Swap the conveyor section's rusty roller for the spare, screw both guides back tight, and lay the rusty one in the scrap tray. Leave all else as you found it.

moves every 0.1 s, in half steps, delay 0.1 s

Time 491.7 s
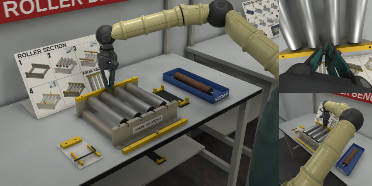C528 R468666590500600500402500482009e586587596

R488500501500612500500
R489500505500610500500e485476467
R489500507502610499500e485480469
R490500509502612499500e485478467
R492500510502614499500e486476464
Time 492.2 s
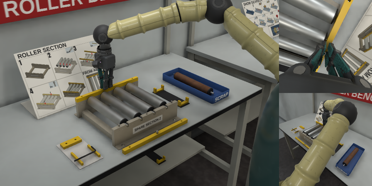C528 R465666591500600499435501576009e582580587

R495500512502616499500e488474464
R497500513502618499500e488474462
R502500514502618499500e490472461
R504500514502616499500e489472459
R505500511502616499500e491472457
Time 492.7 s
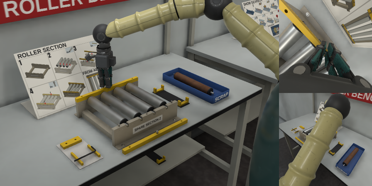C528 R465666594500600499538501593009e579574578

R509500510504616499500e490472453
R510500508503618497500e488472449
R512500505501618498500e486474448
R511500503502610499500e486476448
R511500501502598499500
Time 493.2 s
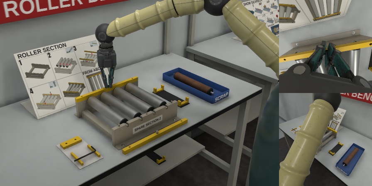C528 R467666596500600499600500509009e576566566

R510500499501590498500e492484463
R510500497501598498500e490486461
R511500495500610500500e486486448
R508500492500616500500e479488435
R508500492501614498500e476492432
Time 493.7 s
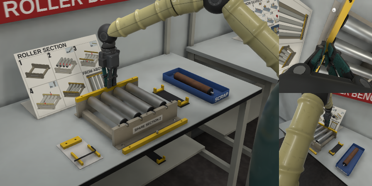C528 R470666595500600500565500424009e573562554

R505500495501576498500
R504500499499530498500
R502500501500506500500
hold
hold
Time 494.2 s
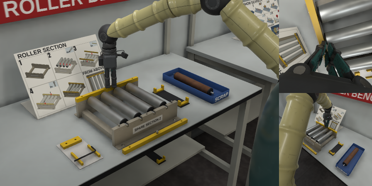C528 R470666593500600500515500401009e570561545

R502500501502500499514
R502500501502500499509
hold
R500502500499498498500
R500500500499496498500
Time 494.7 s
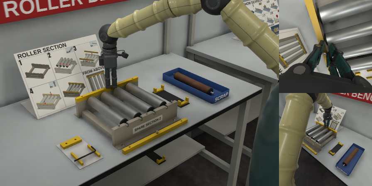C528 R471666593500600500514500401018e570560544

R499502502500460500500
R498502507500414500500
R495500512500388500500
R490500511500382500500e523516570
R489500507498382501500e521520571
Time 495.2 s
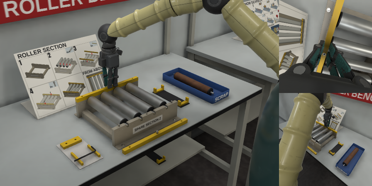C528 R470666595500600501571500429018e572562552

R489500505498384501500e517524564
R488502501500384500500e514524558
R487502497500384500500e512528553
R486502495500384500500e509528549
R488502495500382500500e508530545
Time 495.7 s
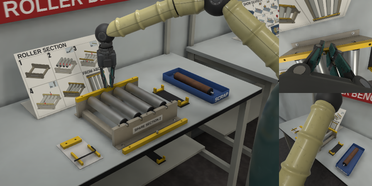C528 R466666596500600500595500530018e577568569

R492500492500382500500e509526541
R493500489500384500500e508528539
R495500489500384500500e508528539
R496502486500384500500
R501500487500384500500
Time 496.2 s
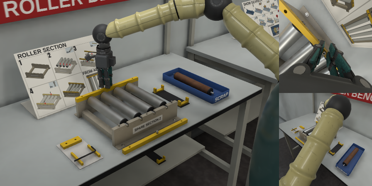C528 R464666593500600500516500599018e579575580

R502500485500382500500
R505500488498384501500e514528538
R508500490498388501500e513530540
R511502493500390500500e514526536
R511500493500388500500e512524530
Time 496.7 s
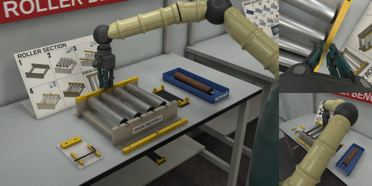C528 R465666590500600500421500561018e583582589

R511500493500388500500e515526531
R510500497500390500500e514526529
R511500503500390500500e514526529
R511500503500392500500e514526527
R512500505500394500500e514526527
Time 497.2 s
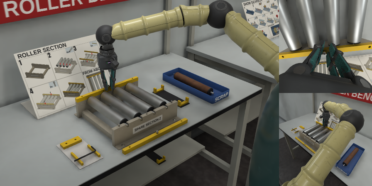C528 R468666590500600500407500463018e587588597

R510502508500394500500e511526524
R506500509500404500500e509532525
R503500503500442500500e503528518
hold
hold
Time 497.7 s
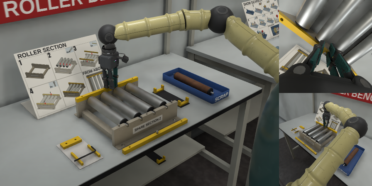C528 R470666591500600500458500409018e589596604

R500500500499500498482
hold
R500500500
hold
hold
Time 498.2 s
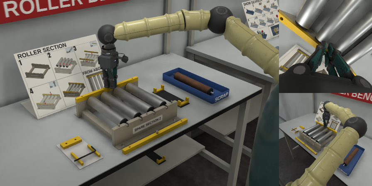C528 R470666591501600500458500409009e589596604

R499500498500528500500e498472484
R497500495500572500500
R494500491502600499500
R492500494502606499500
R490500494502608499500
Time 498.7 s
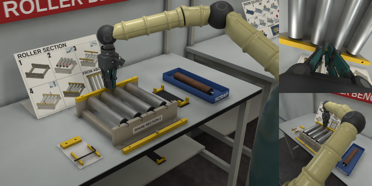C528 R469666590500600499417500444009e588590599

R489500497502610499500e485474469
R487500499500610500500e484478471
R488500501500610500500e483476469
R488500503502612499500e483476467
R489500507502612499500
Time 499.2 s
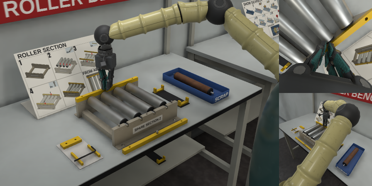C528 R466666589500600499405500532009e584583591

R492500508502612499500
R492500510502612499500
R495500512502614499500e487480466
R497500513502616499500
R502500514502618499500
